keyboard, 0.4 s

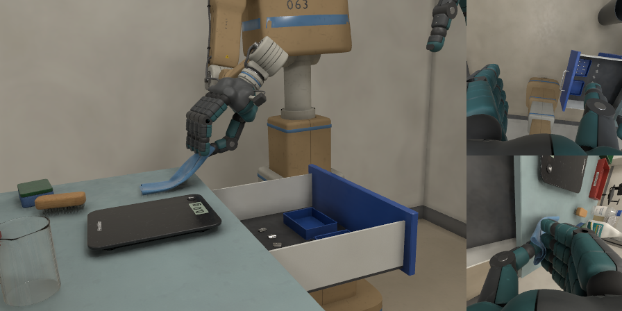R -86 205 932, -64 71 -30, -64 -71 -30, 0, tips 0 -17 180, 43 4 184, 14 4 184, -14 4 184, -43 4 184. L 482 -2 873, 4 100 -3, -89 2 -45, 156, tips 0 97 180, 43 -93 183, 14 -93 183, -14 -93 183, -43 -93 183. Camera 1144, -1 25 97, 100 6 0

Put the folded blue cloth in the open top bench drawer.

R> d3 r56 q16
